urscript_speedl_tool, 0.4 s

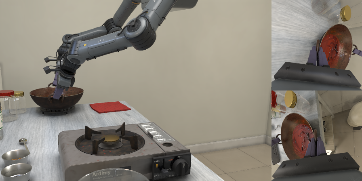R -454 285 1549, -17 83 -53, -34 46 82, 9. L -366 285 1259, -47 82 33, -19 -46 87, 10. Base. Camera 403, 0 20 98, 100 -1 0

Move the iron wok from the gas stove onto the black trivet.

speedl(in_tool([0.000, 0.000, 0.000, 0.00, 0.00, 0.00]), a=5) # right
rq_move(149) # right
speedl(in_tool([0.000, 0.000, 0.000, 0.00, 0.00, 0.00]), a=5) # left
rq_move(148) # left
set_base([0.000, 0.000, 0.000])
